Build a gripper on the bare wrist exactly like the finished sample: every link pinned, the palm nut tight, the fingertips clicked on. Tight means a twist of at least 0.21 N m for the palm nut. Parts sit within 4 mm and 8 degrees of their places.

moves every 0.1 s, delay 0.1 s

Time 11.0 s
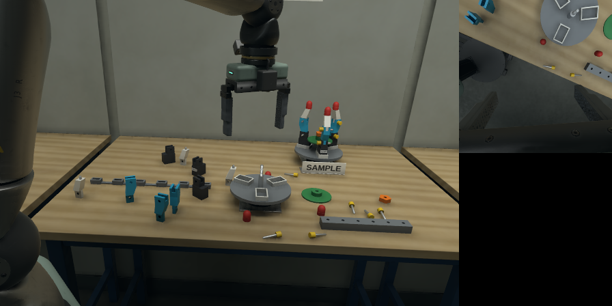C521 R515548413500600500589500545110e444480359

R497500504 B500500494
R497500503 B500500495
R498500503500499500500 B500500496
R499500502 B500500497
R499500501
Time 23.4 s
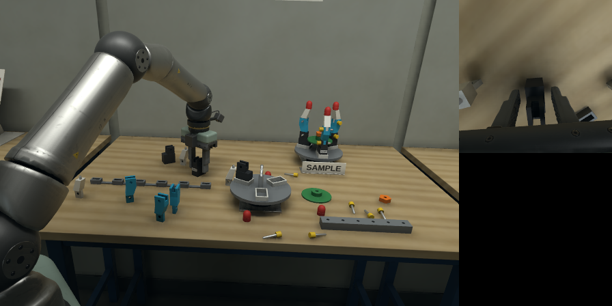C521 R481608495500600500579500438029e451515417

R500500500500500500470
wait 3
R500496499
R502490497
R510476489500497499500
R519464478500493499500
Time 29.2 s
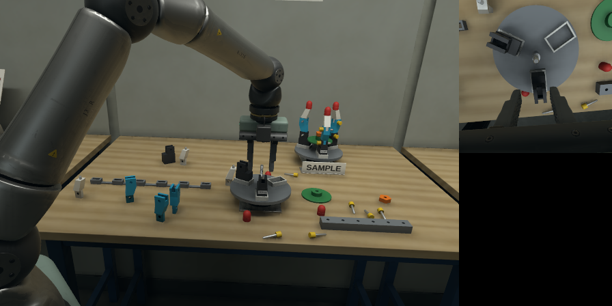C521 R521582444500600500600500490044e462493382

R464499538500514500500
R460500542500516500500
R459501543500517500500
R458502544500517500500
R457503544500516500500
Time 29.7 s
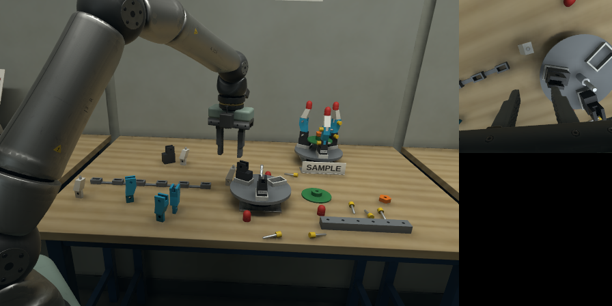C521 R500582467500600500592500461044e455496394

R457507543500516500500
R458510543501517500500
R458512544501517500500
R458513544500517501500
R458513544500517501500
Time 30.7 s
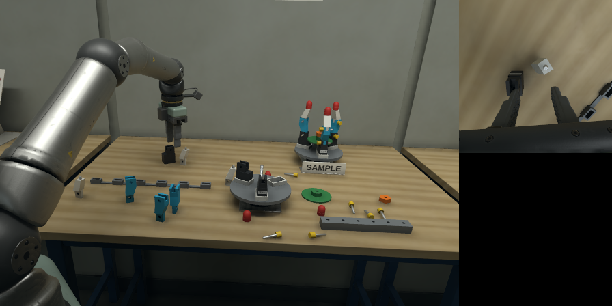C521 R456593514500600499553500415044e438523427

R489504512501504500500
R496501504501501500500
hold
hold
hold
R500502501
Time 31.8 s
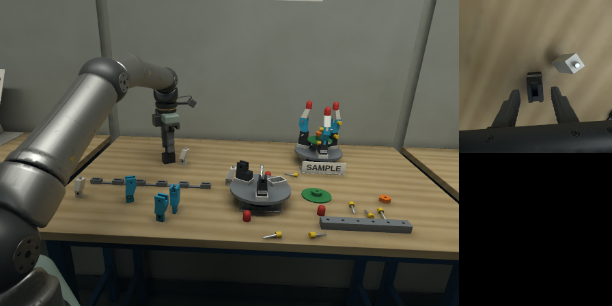C521 R453603518500600500549500413044e437529431

R500516500
R500508500
R500504500
R500501500
hold
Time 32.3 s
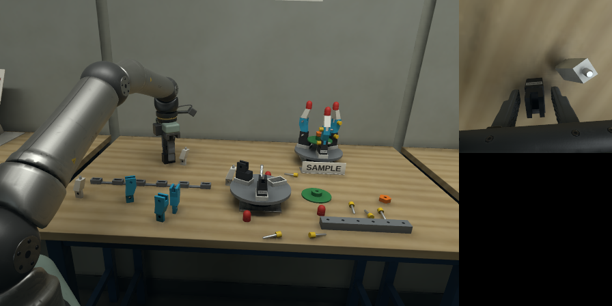C521 R453608518500600500549500413044e437531431

hold
R500500500500500500460
R500500500500500500460
R500500500500500500467
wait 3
R500496500
R500491500
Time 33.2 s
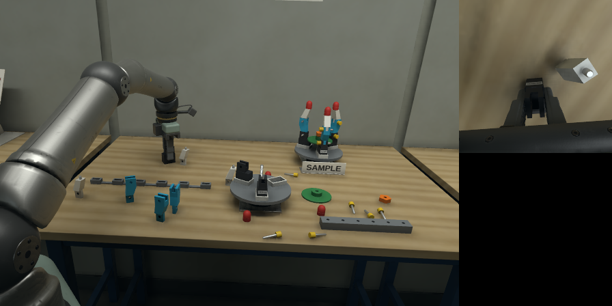C521 R453608518500600500549500413023e437530431

R500479500
R502469499
R509463494501500500500
R519465487
R532476478501501500500
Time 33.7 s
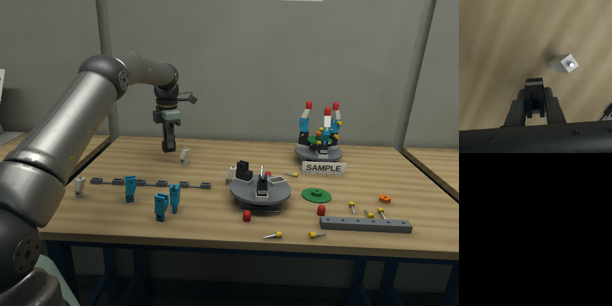C521 R456593516500600501549501413023e438523427

R541488472501501500500
R547495468502500500500
R549498467502500500500
R549500466502500500500
R549500467502501500500
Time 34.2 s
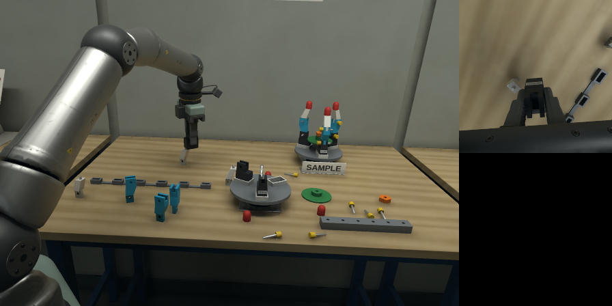C521 R480588500500600504548504412023e448509413

R549500467
R550500467501500499500
R550500466502500499500
R549499466502501500500
R549499467502501500500
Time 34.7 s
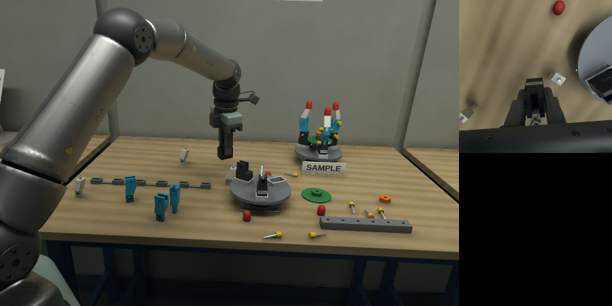C521 R507588480501600508547507412023e459504403

R549500467502500500500
R548500467502500500500
R545501469502501500500
R536504476
R525507483501500499500
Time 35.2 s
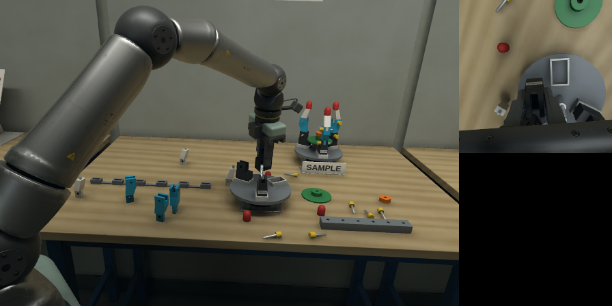C521 R534589461500599512546510412023e471505395

R513507492
R504505497
hold
R500501500
hold
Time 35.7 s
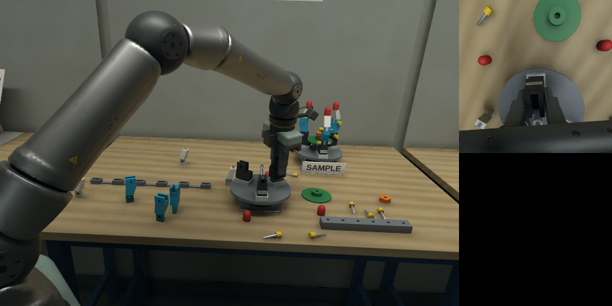C521 R537591459501599512546510412023e472506394

hold
R500501500
R500503500500501501500
R500504500
R500503500
R499502499
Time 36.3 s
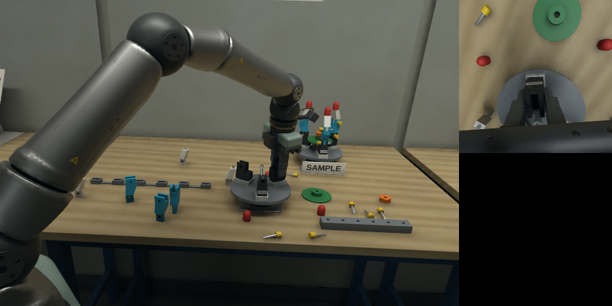C521 R537593459500599512546511412023e473507394

R499501498
R499500498
R500500498
R500502499499500500500
R500503499496500500500
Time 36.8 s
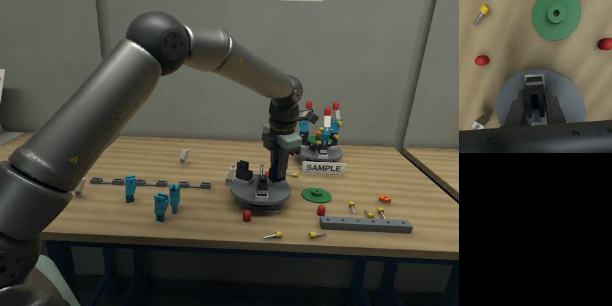C521 R537593459501599513546511412023e473506394

R500504500494500501500
R500504500494500501500
R500504501494500500500
R500504501494500500500
R500504501496500500500
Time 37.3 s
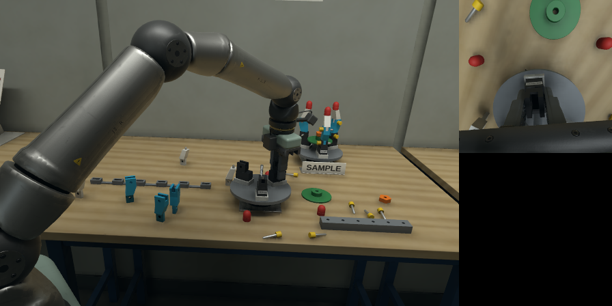C521 R537595459500600503546503411023e474511399

R500503500
R500502500
hold
hold
R500501500500500500510
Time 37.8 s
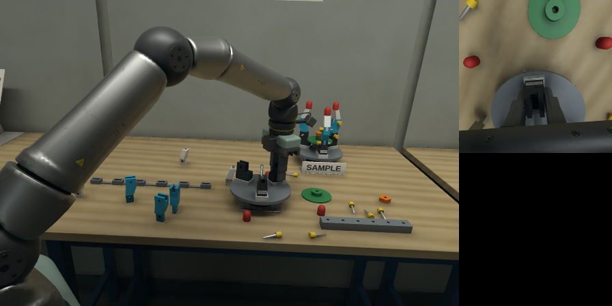C521 R537596459500600500546500411023e474512400

R500501500500500500509
hold
hold
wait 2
R500496500
R500491500
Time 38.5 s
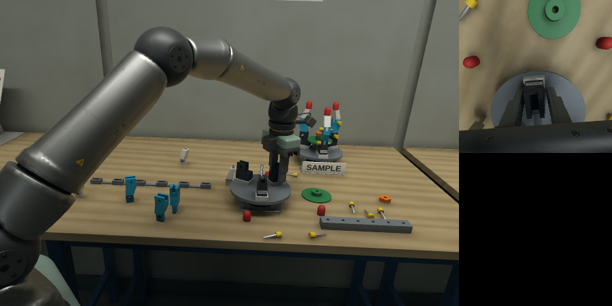C521 R537596459500600500546500411032e474512400

R500480500
R500470500
R503467501500501500500
R508474501500504499517
R521493503501511498500
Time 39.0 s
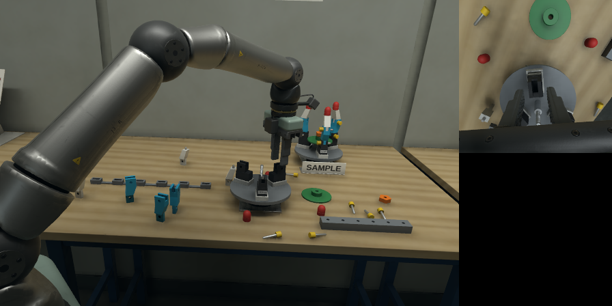C521 R539582459501600500543500410037e473510399

R535513506502518496500
R548531508502524494500
R552538508501527492500
R544538507501523493500
R530533505501516495500
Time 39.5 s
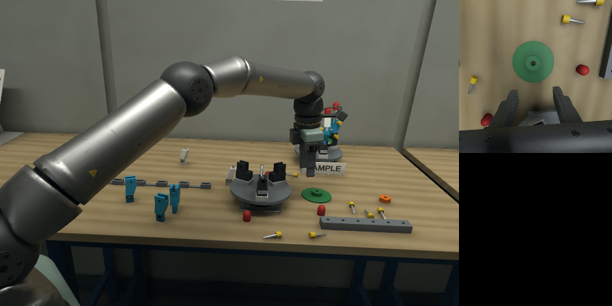C521 R562597463511599500503500400049e485532406

R516522503500508497500
R506512502500503499500
R501504500
hold
hold
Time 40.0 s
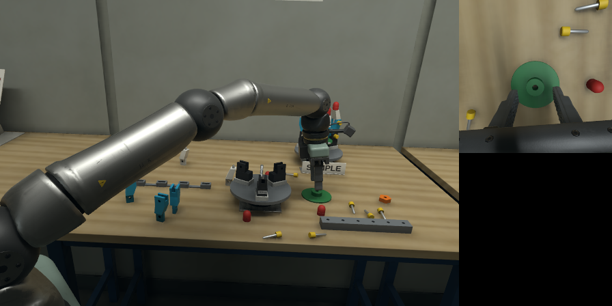C521 R566603463514599499495500400049e488539408

hold
R501503500
R502507500
R502513500
R503516501
R502514500
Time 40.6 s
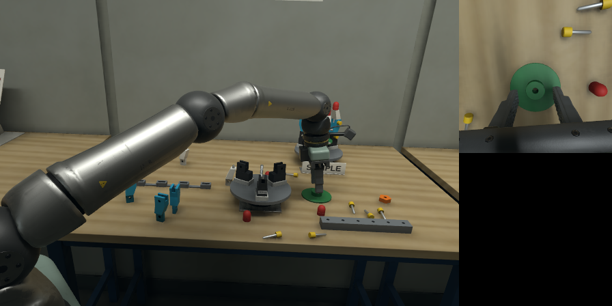C521 R567607463514599499495500400049e489542408

R501509500
R500503500501499499500
hold
R500500500500500500500
hold
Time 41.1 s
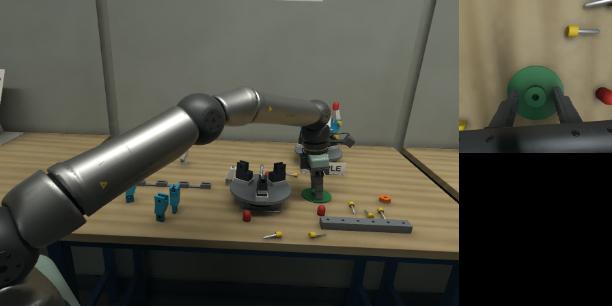C521 R567610463514599500496501400049e488542408

hold
R500500500500500500460
R500500500500500500460
R500500500500500500468
hold
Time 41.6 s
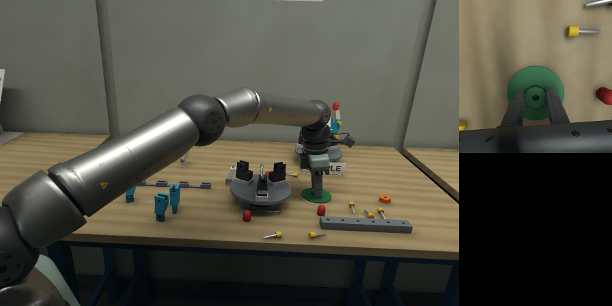C521 R567610463514599500496500400028e489542408

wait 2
R500496500
R500491500
R500479500
R500468499
R497459499
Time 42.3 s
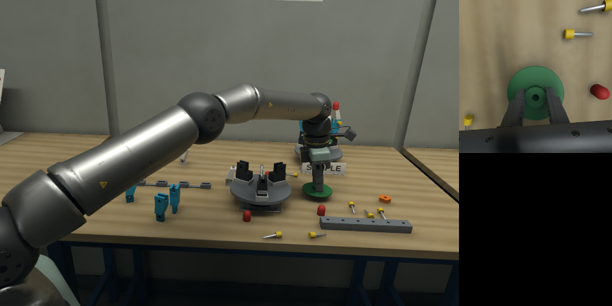C521 R568601463514599500496501400028e488540407

R492456498
R479456495500499500500
R466461491500498500500
R453470488499497500500
R446482486499496500500
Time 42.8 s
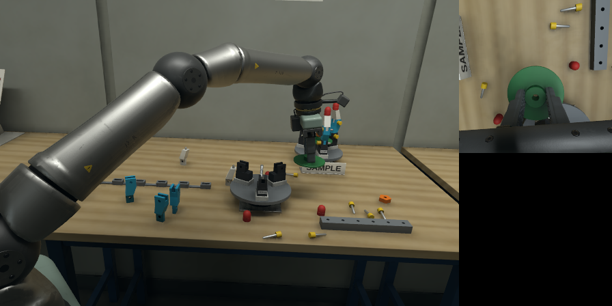C521 R553580460515599500499501400028e475515402

R444491485500496500500
R446498485500497501500e459461482
R456504488499498501500
R469507492499498501500
R484507495
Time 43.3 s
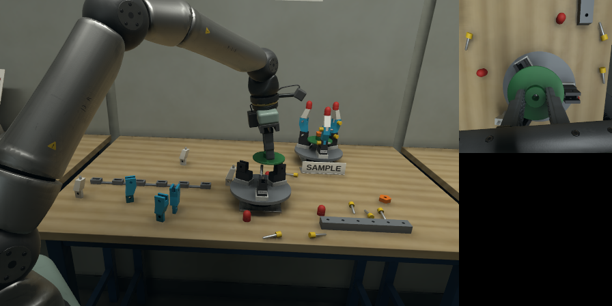C521 R527579454515599501504501400028e455496394

R494505498
R499503500
hold
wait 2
R500501500
R499502500
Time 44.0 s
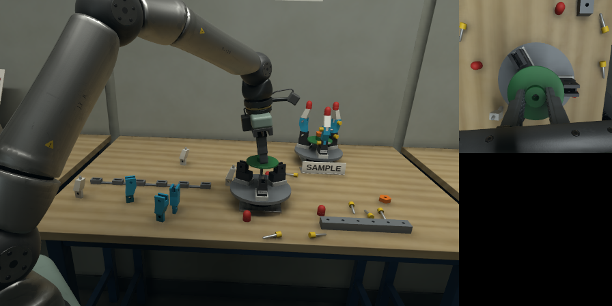C521 R526581453514599501505500400028e455496394

R499504500
R500505500500500499500
R500505500
R500505500
R500506500
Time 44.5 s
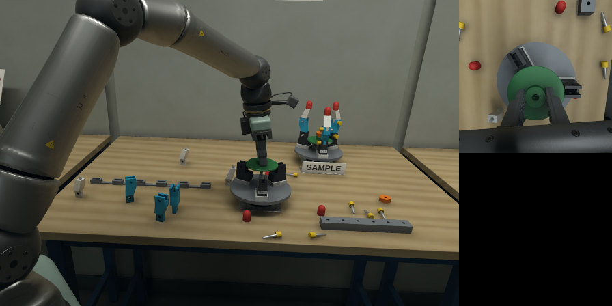C521 R526584453515599501505500400028e455496394

R500506500
R500505500
R500505500
R500505500
R500505500
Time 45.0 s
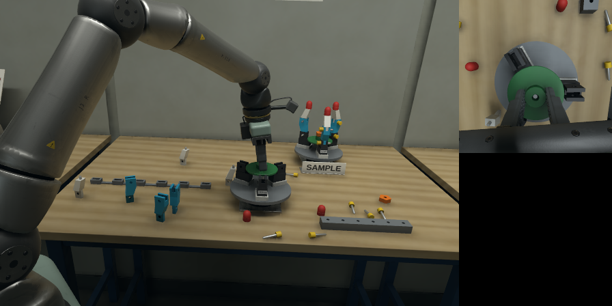C521 R526587453515599501505500400028e455497395

R500506500
R500506500
R500506500
R500505500
R500504500
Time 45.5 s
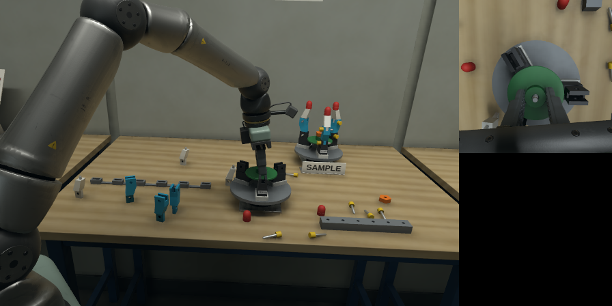C521 R526590453515599501505500400028e456497396

R500502500
hold
hold
R500501500500500500510
R500501500500500500508
hold
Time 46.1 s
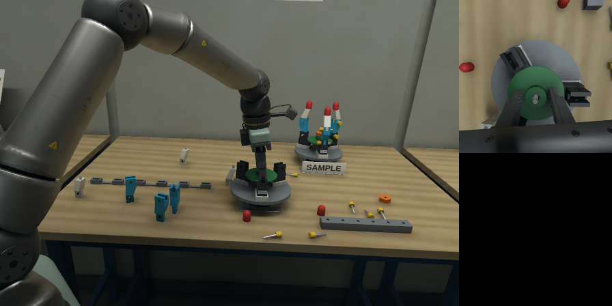C521 R526590453515599501505500400038e456497396

hold
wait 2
R500496500
R500490500
R501483500500497501500
R501481501500493502500
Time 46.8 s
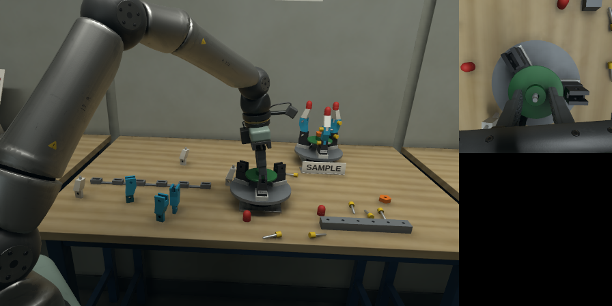C521 R526587453514599501505500400036e456497395

R503487501499484504500
R505495500498475506513
R509500500497470508500
R512501500496467509500
R515501499495465508500
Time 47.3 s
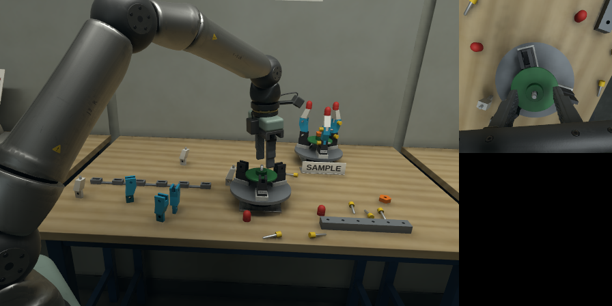C521 R529583453503600501545500411049e465501393

R516500498494465507500
R518500498493465506500
R521501498493465505500
R523500498492466504500
R525500498491466503500
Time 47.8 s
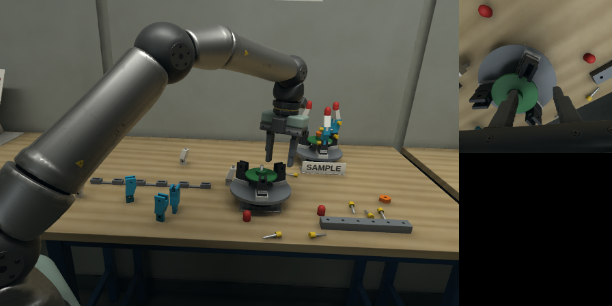C521 R539583452494599487591500459049e479515399

R526501499490465501500
R528500498490465500500
R530499499491465499500
R532500499491465498500
R533501500491465496500
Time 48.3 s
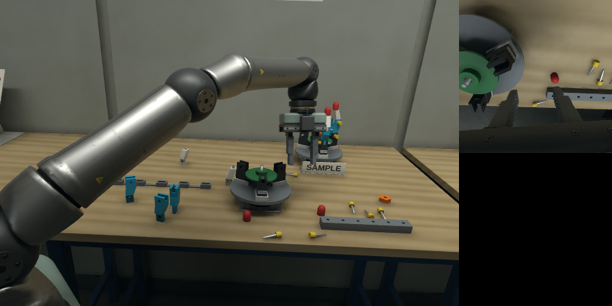C521 R555582451508595469597500524049e486534407

R534502501492465495500
R535505501492465494500
R537509502493465493500
R538513503495465492500
R539517504496465491500
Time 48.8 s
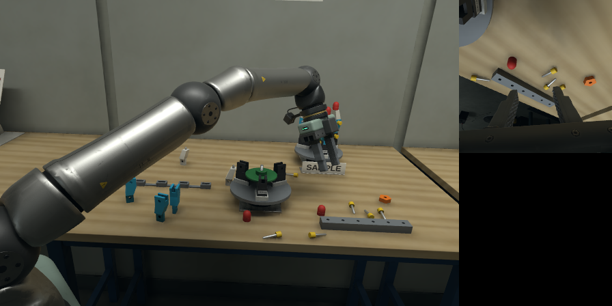C521 R574586451538588470561501579049e486533406

R538518505497465491500
R539519506498464491500
R539518506500464490500
R538519507501465490500
R535519507502467491500
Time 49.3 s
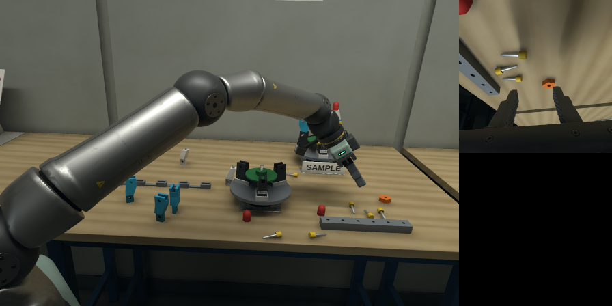C521 R598597454564577505492501600049e492530396

R531517506503471492500
R521511504503480495500
R511505502502490497500
R504501501502496499500
hold
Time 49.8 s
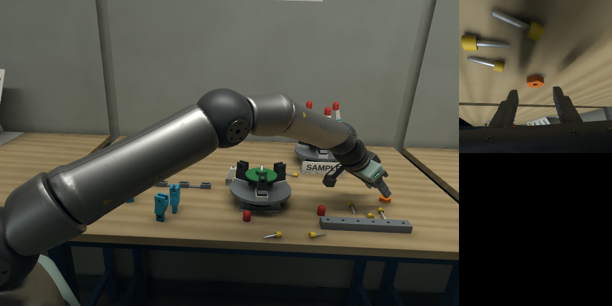C521 R608602456565571527461501592049e500535387

hold
hold
R501501501
R503504502500499499500
R507509503
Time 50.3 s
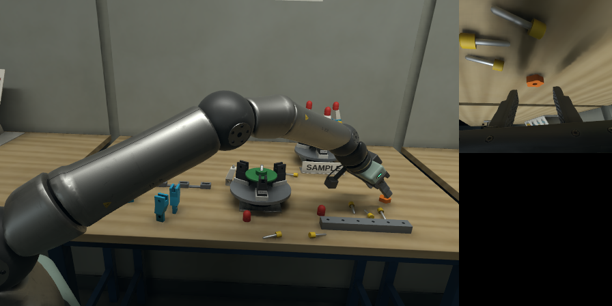C521 R608603456565571528460500592049e501536387

R510512505
R512513506
R512513506
R509509503
R505505502
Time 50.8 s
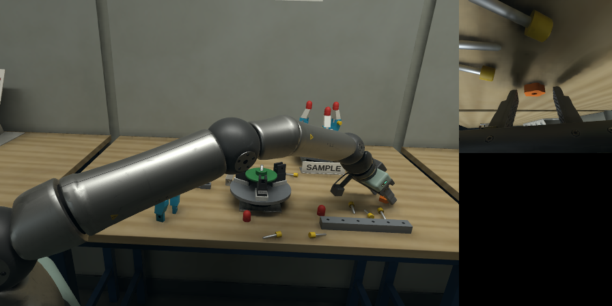C521 R614609458565571528460500592049e504550390

hold
hold
hold
R500500500500500500460
R500500500500500500460
R500500500500500500460
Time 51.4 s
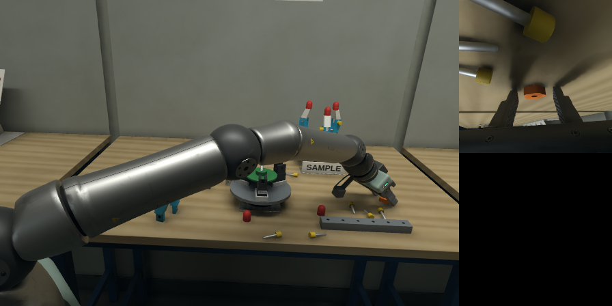C521 R615610459565570528460500592029e504551390

hold
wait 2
R496498500500501500500
R490495500500502500500
R476488499500505500500
R462482498500508500500
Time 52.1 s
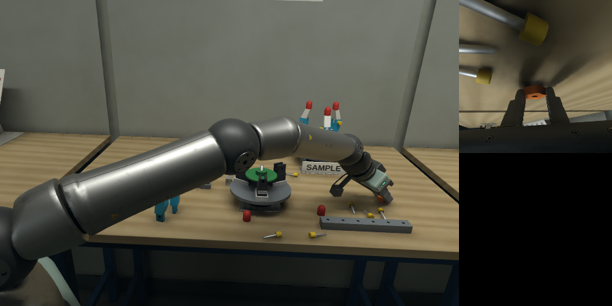C521 R611608459566570527462500593029e501541391

R450476497499510500500
R445475495499512501500
R443473494499513501500
R442472494499514501500
R442473496499514500500
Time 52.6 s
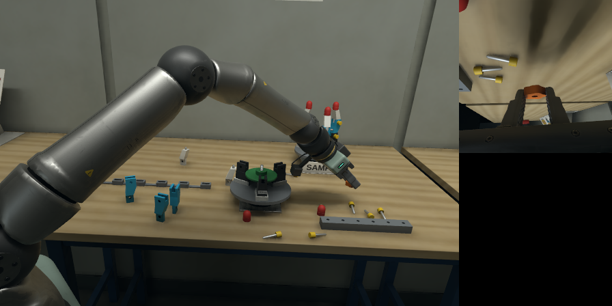C521 R583595457570570513482500598029e475512399

R442473496499513500500
R442474496500513501500
R441476496500513501500
R441482497499513500500
R442488497499513500500
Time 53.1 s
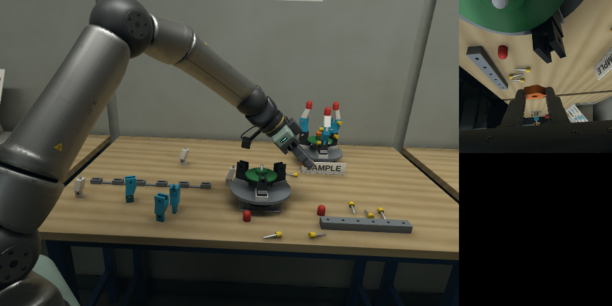C521 R551581454571570496507499600029e451497399

R447497497499512501500
R455503497499510501500
R470505499499506500500
R484504500499503500500
R494503500
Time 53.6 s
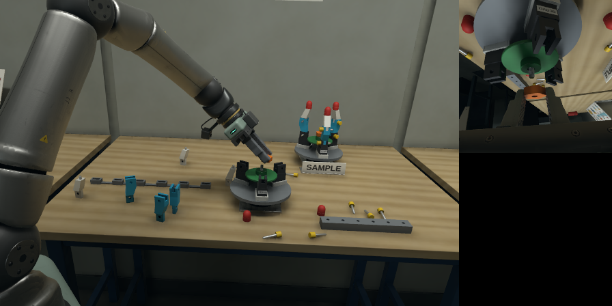C521 R528580453569570483523500597029e441494399

hold
hold
R500500501
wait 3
R500501500
R500503500501501500500
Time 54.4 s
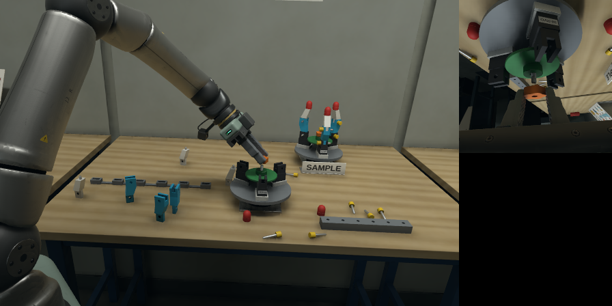C521 R527580453569570483524500597029e441494399

R500504500
R500504500
R500503500
R500503500
R500503500
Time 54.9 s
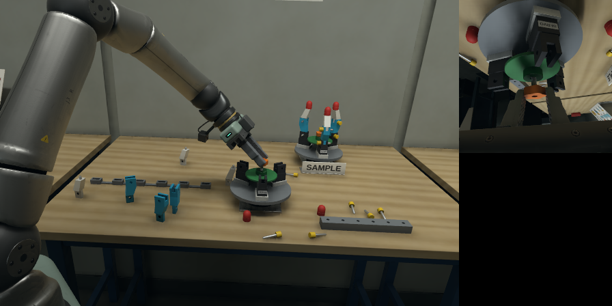C521 R527582453569571483525499597029e441495400

R500503500
R500504500
R500504500
R500503500
R500503500
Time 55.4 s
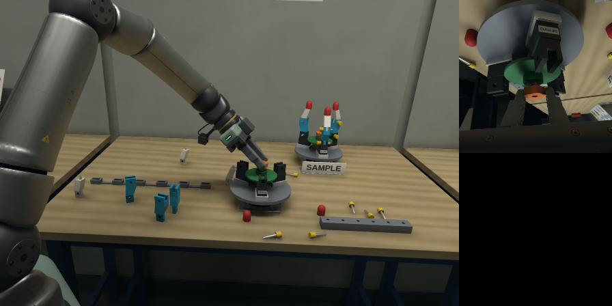C521 R527584453569571483525499597029e442496401

hold
hold
R500500500
hold
hold
hold
R500500500500500500512
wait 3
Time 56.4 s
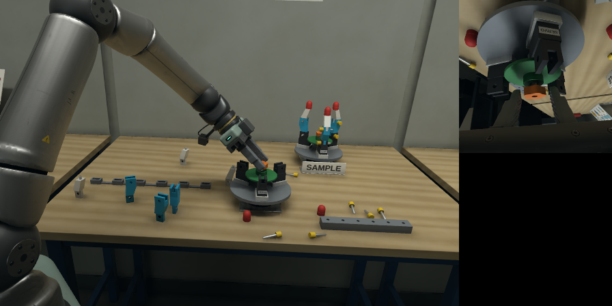C521 R527584453569571483525500597041e442496401

R500501500
R500502500501498502500
R500502500501495506500
R500502500502491511500
R499502500502488516500
R499501500501485519500
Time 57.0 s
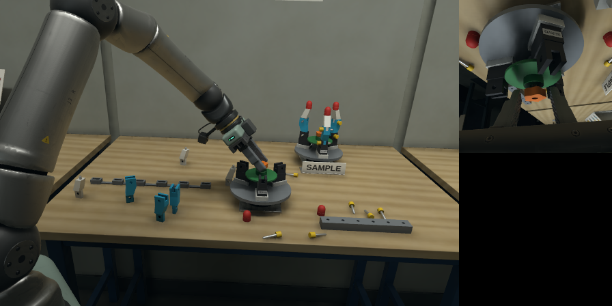C521 R527585453561579491515500599041e446493394

R499500501501484520500
R499501500500484521500
R499501500499483521500
R499501500497483521500
R499501500496484520500
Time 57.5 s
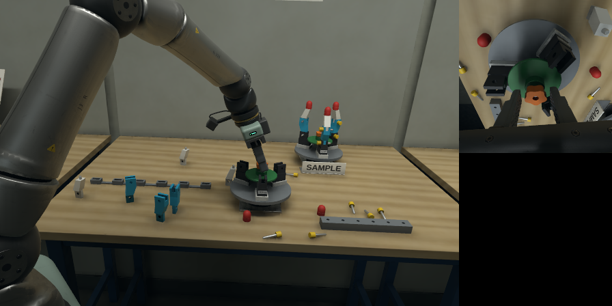C521 R526586453527596504484500599041e461494385

R499501500496485518500
R499501499496488515500
R499500499497493509500
R499500500498496505500
hold
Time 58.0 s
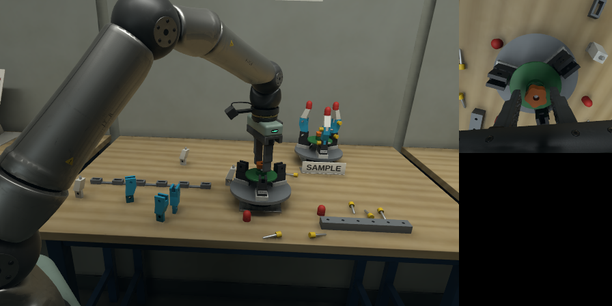C521 R526586453501600501464500593041e471500386

R501501500500500500460
R500500500
hold
hold
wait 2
R500500500500504500500
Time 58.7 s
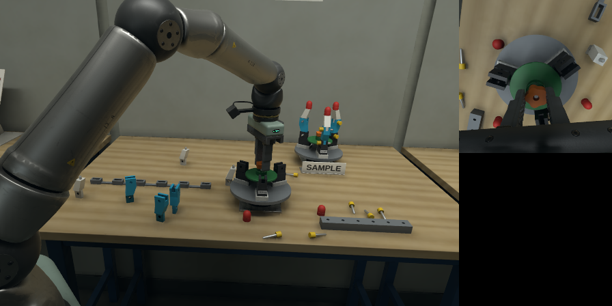C521 R526586453500600500463500593029e472500386

R500500500500510500500
R500500500500523500500
R500500500500537500500
R499500500500546500500
R499500500500550500500
